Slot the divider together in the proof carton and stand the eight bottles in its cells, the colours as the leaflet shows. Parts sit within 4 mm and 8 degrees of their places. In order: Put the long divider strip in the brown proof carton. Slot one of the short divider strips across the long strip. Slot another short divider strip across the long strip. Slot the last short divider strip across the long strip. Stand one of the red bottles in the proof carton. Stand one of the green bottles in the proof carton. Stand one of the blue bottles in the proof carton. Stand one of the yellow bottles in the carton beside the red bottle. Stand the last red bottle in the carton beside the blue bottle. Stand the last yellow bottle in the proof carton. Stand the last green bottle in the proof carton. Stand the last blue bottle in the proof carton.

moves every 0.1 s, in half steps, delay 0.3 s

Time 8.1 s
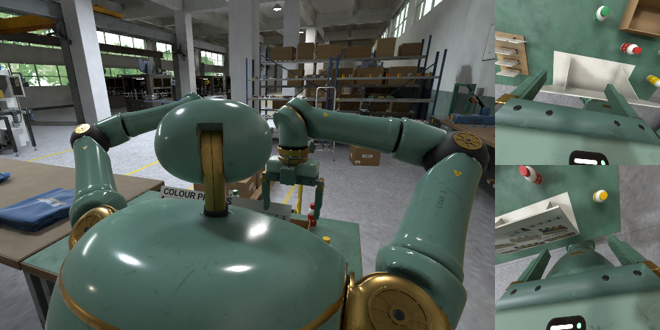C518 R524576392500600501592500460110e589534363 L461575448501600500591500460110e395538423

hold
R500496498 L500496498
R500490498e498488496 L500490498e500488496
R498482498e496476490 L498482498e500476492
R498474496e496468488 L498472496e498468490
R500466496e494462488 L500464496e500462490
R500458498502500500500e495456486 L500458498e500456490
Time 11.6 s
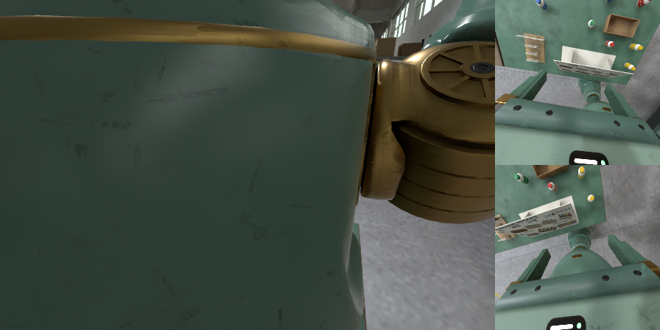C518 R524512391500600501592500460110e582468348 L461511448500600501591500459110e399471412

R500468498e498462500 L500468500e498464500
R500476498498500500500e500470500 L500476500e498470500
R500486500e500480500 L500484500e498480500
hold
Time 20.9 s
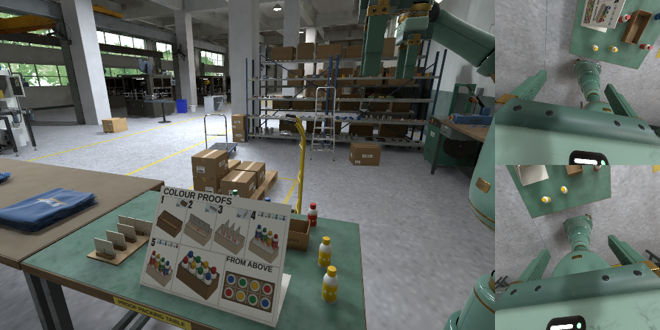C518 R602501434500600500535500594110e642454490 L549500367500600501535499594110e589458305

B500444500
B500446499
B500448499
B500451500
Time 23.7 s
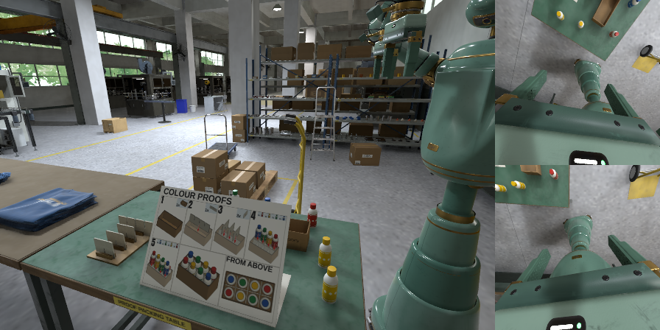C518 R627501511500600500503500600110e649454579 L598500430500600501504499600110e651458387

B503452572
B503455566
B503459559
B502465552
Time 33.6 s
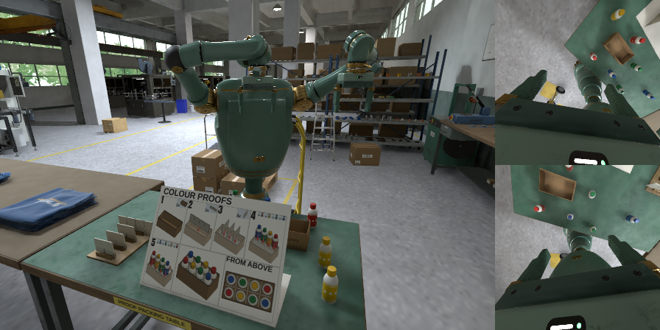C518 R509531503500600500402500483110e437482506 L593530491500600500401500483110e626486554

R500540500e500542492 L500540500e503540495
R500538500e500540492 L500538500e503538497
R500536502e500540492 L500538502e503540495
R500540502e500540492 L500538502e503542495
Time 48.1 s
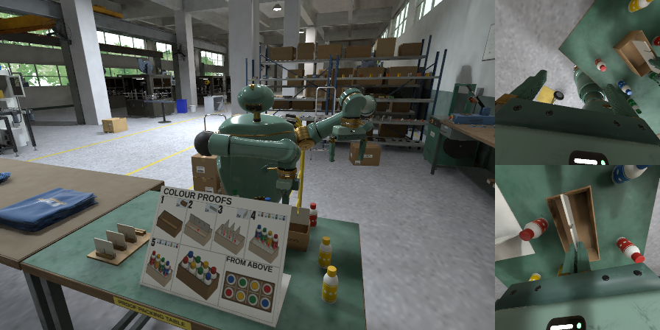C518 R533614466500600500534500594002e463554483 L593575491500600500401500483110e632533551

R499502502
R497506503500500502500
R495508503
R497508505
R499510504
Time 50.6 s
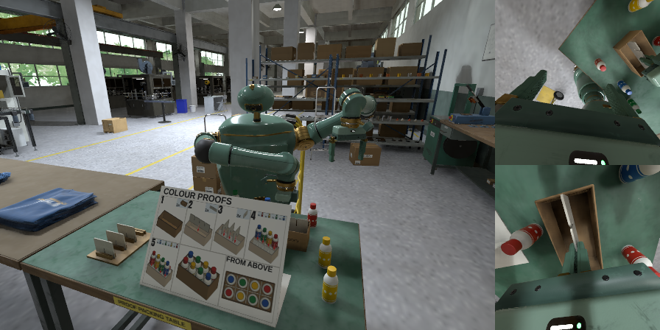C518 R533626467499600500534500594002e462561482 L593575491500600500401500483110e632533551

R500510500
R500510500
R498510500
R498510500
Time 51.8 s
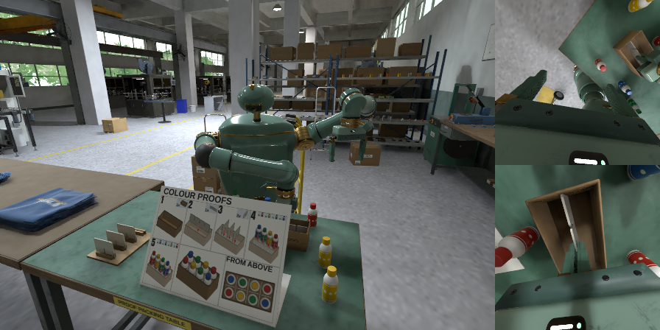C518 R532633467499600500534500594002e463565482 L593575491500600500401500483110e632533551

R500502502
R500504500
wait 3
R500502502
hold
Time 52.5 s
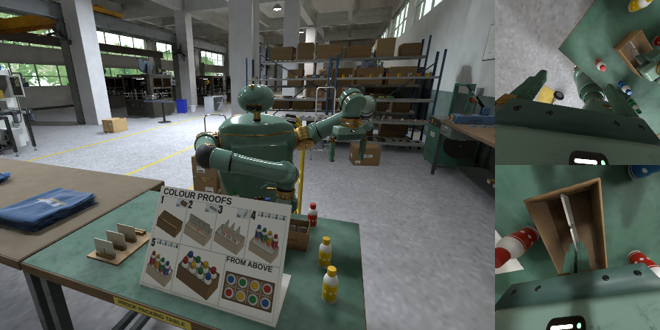C518 R533633466499600500534500594002e463566482 L593575491500600500401500483110e632533551

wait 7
R498498500500500500514
R498498500500498500512
hold
R500500502500500500500
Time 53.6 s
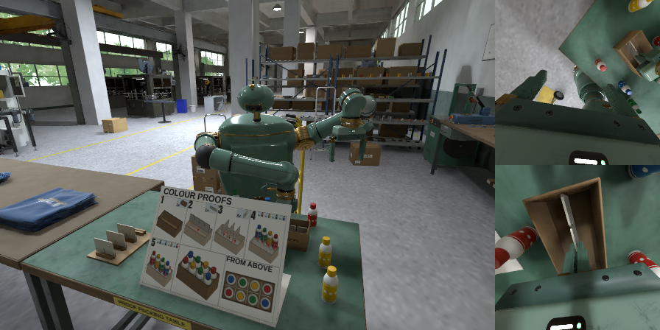C518 R533634467499600500534500594002e463566482 L593575491500600500401500483110e632533551

hold
hold
hold
hold
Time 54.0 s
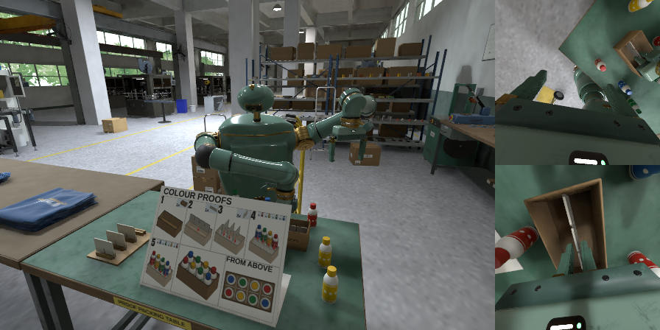C518 R533634467499600500533500594014e463566482 L593575491500600500401500483110e632533551

hold
hold
hold
hold
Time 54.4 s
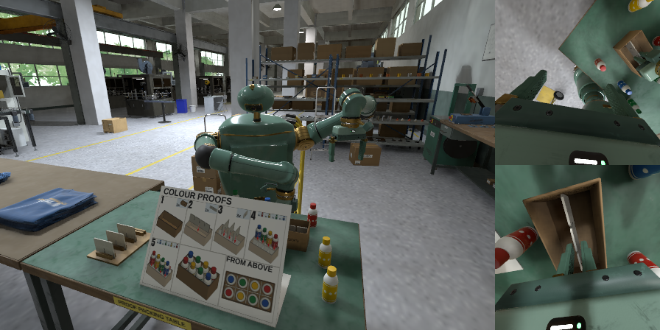C518 R533634467499600500533500594014e463566482 L593575491500600500401500483110e632533551

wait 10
R500486502500500500508
R500474502500500500512
R498462500
R498454499
R500458498
R500462498
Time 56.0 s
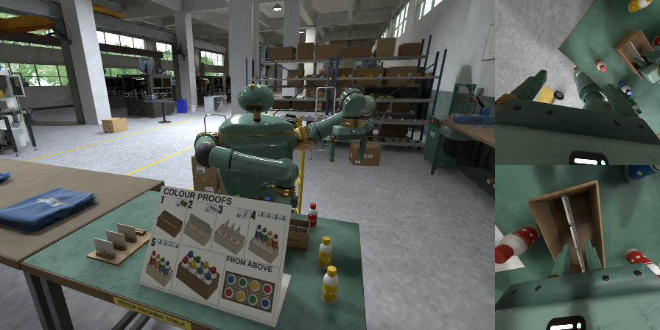C518 R533630467499600500533500594026e463564482 L593575491500600500401500483110e632533551

R496450501
R487436505
R464440513
R441452520
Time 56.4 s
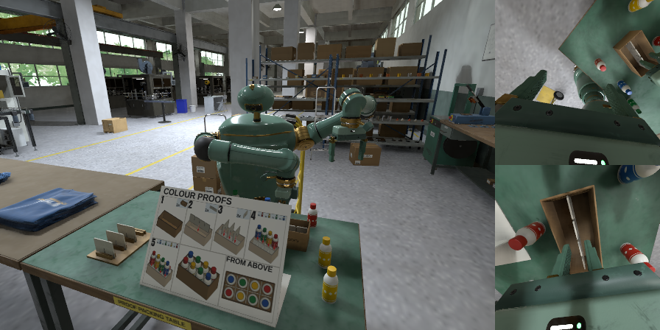C518 R532621466499600500533500594026e462559482 L593575491500600500401500483110e632533551

R422474527
R411492534
R408498535
R406496535
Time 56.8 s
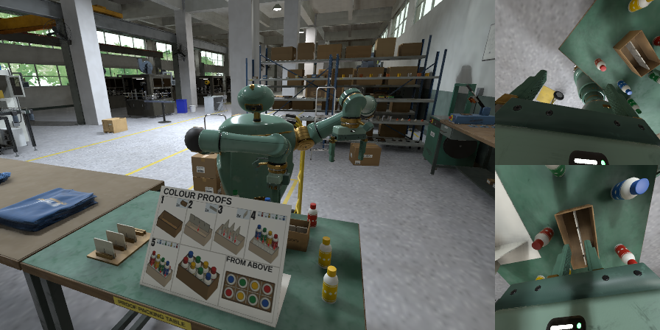C518 R523609469499600500533501594026e454551483 L593575491500600500401500483110e632533551

R408494537
R408496538
R410494536
R411492532
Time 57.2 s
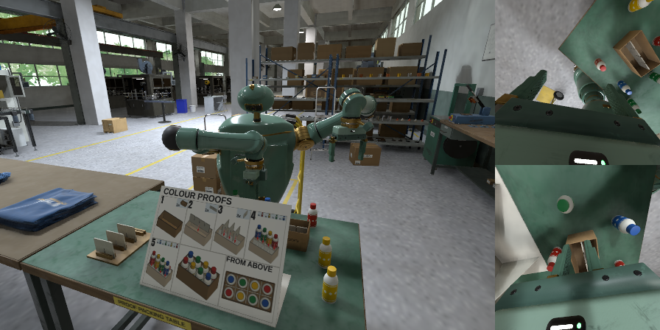C518 R503608476500600500533501594026e433550486 L593575491500600500401500483110e632533551

R411494532
R409496532
R411498532
R410500530
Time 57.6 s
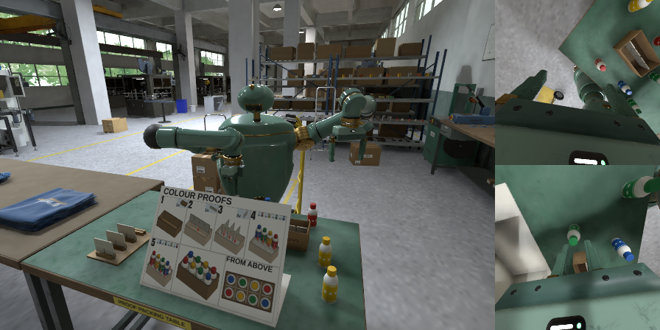C518 R483607484500600499533501594026e414550493 L593575491500600500401500483110e632533551

R410498528500502502500
R407498524
R405500515
R401502505
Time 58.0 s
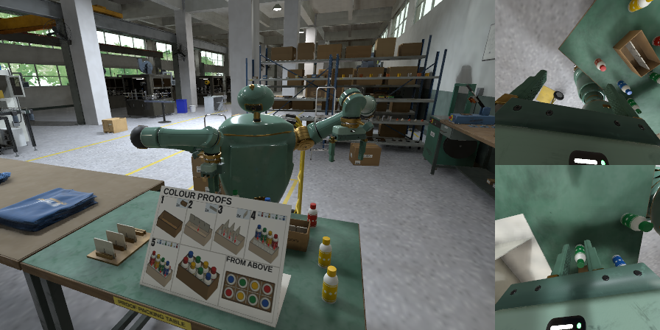C518 R464606490500600500533500594026e395553507 L593575491500600500401500483110e632533551

R403504499
R410506493
R410506487
R411506480500500502500
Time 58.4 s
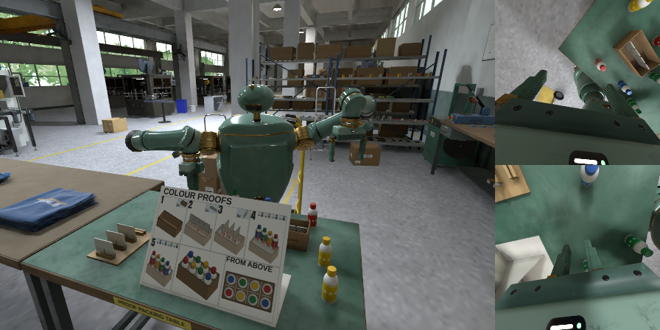C518 R443606492500600500534500594026e381561525 L593575491500600500401500483110e632533551

R410506476
R409504471
R411508464
R416512458
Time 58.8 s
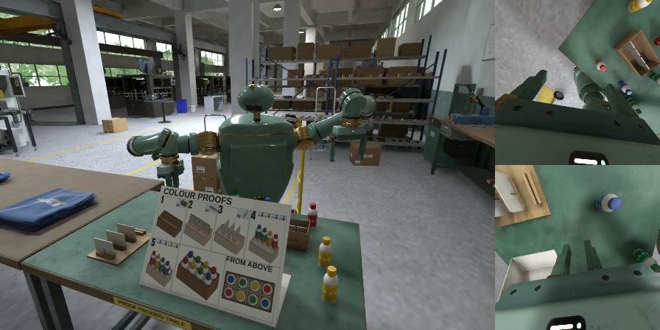C518 R424607489500600500534500594026e375570539 L593575491500600500401500483110e632533551

R414512459
R411510462
R411508464
R413512461
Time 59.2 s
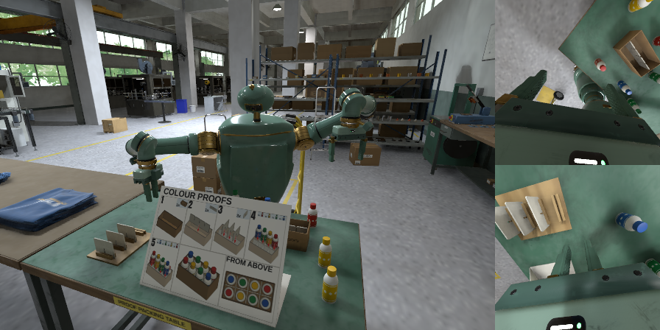C518 R405609481500600500534500594026e374573544 L593575491500600500401500483110e632533551

R423532463
R434552466
R458566479
R481568490
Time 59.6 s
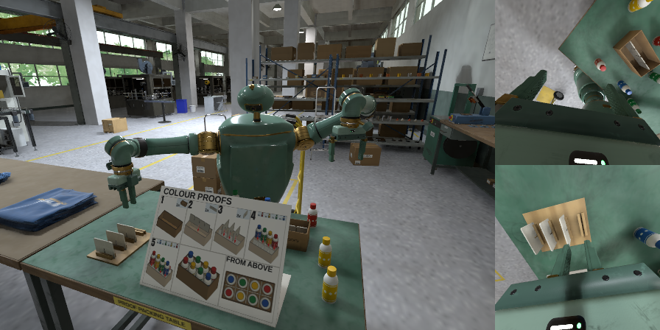C518 R386612472500600500534500594026e374572543 L593575491500600500401500483110e632533551

R495554497
R500538500498500500497
R500528500
R500520500500502500497
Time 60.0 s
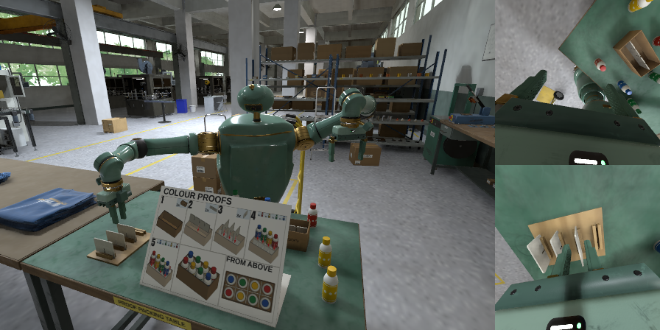C518 R379626468500600500534500594026e375573541 L593575491500600500401500483110e632533551

R500512502
R500508502500500500497
hold
hold
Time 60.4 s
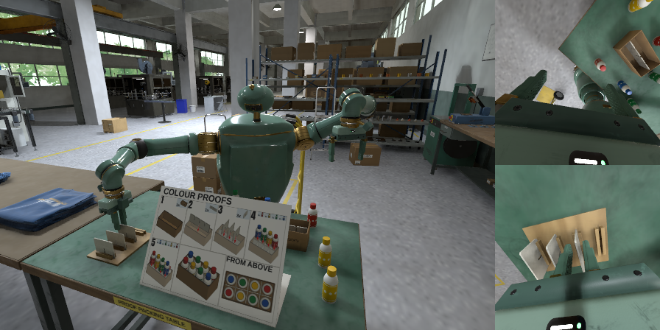C518 R379631468500600500535500594020e375573541 L593575491500600500401500483110e632533551

hold
R500500502500500500497
hold
R500498500500500500497
R500498500
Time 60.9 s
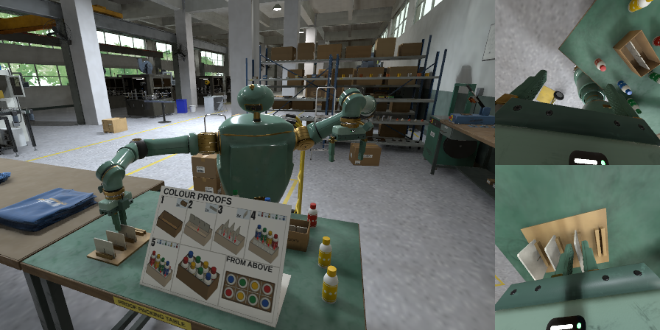C518 R379632468500600500534500594017e375573541 L593575491500600500401500483110e632533551

R500498500500500500497
hold
R500500502500500500497
hold
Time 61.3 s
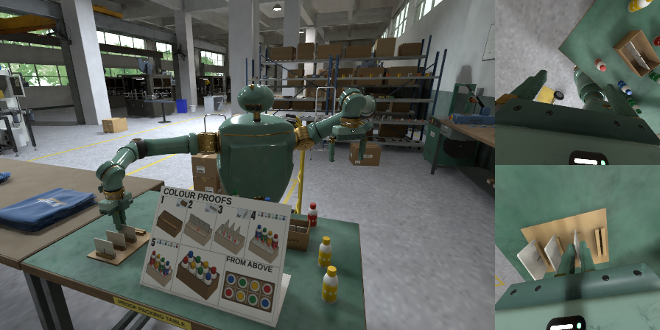C518 R379632468500600500534500594011e375573541 L593575491500600500401500483110e632533551

hold
R498500500
hold
hold
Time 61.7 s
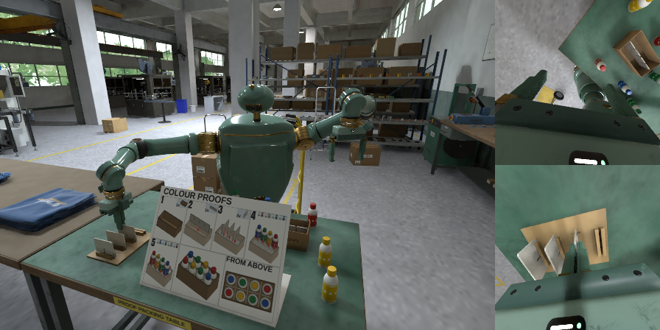C518 R379632468500600500534500594002e375573541 L593575491500600500401500483110e632533551

hold
R500488502
R500472502
R500452500
R501436498
R506424499
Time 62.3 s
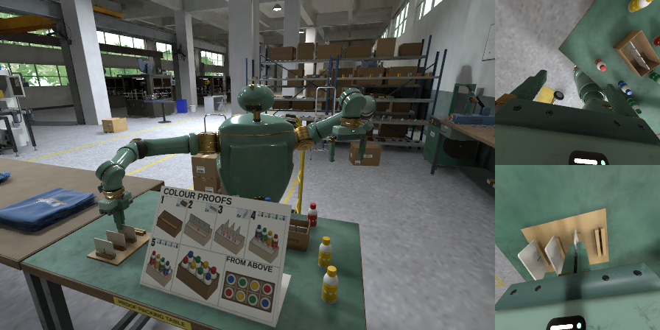C518 R379631468500600500534500594002e375573541 L593575491500600500401500483110e632533551

R513416503
R531420517
R550436529500498500500
R567454537500492500500
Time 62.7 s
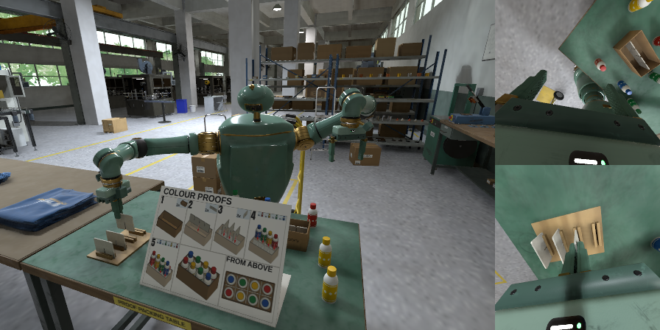C518 R380618468500600500535500594002e375572540 L593575491500600500401500483110e632533551

R576470541502484500500
R581480546502478500500
R582484548502474500500
R583488548502470500500
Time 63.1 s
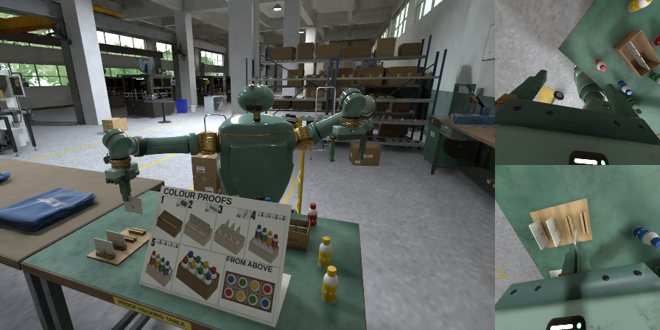C518 R389604473500600499532501595002e374571541 L593575491500600500401500483110e632533551

R585494543502470500500
R587496539501470498500
R586494533501472498500
R589494528501472498500
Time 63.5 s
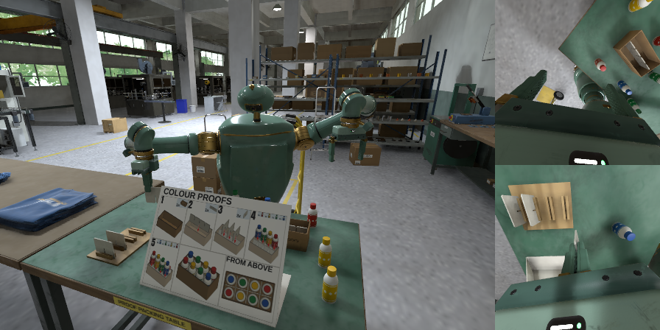C518 R407600483499600499513501599002e374571543 L593575491500600500401500483110e632533551

R591496521502470500500
R594496514502470500500e523464441 Le500500500
R594496506500470498500
R594496498500470498500
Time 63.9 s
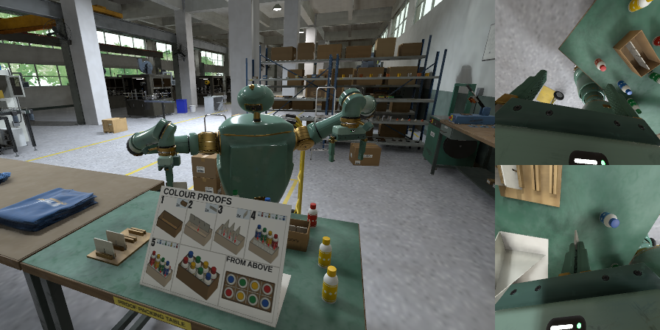C518 R426599491499600499492501600002e376568537 L593575491500600500401500483110e632533551

R592500490501472498500
R594502479501472498500
R592502474501470498500
R591504470500470498500
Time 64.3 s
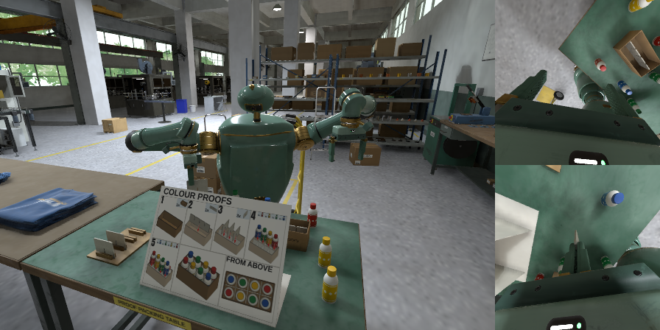C518 R446598492498600499470500595002e383560522 L593575491500600500401500483110e632533551

R589508468500470498500
R587506469500470498500
R589504466500470498500
R589504466500472498500
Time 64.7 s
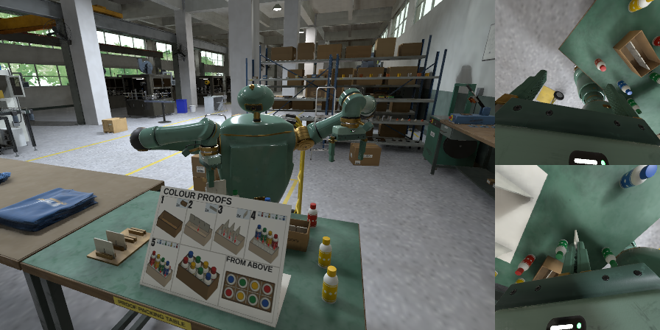C518 R466598486498600500450500587002e397555505 L593575491500600500401500483110e632533551

R589504466500472498500
R587504469500470498500
R587502469500470498500
R587504469500470498500
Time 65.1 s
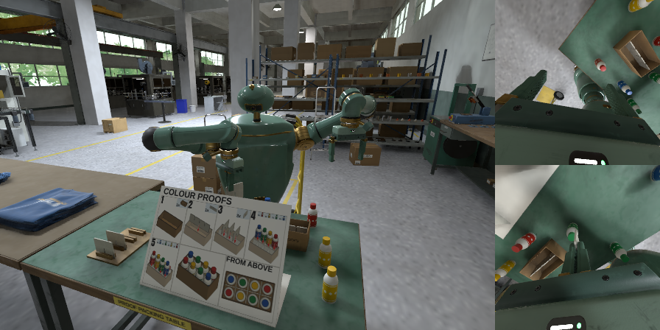C518 R485599479499600500432499574002e414552492 L593575491500600500401500483110e632533551

R587506469500472498500
R585504467498472499500
R585504467498472499500
R585514469500474498500
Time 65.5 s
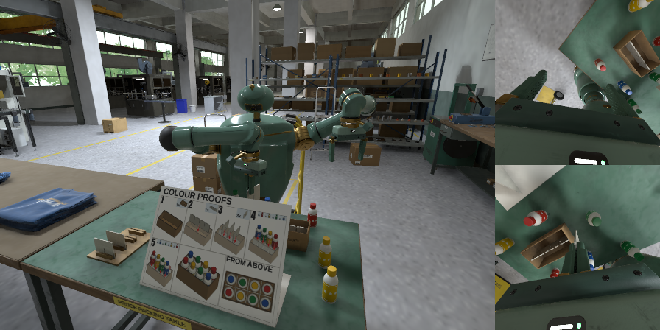C518 R504600472499600500418499557002e433550486 L593575491500600500401500483110e632533551

R579528471500478498500
R558546478498486499500
R534560488
R518552496
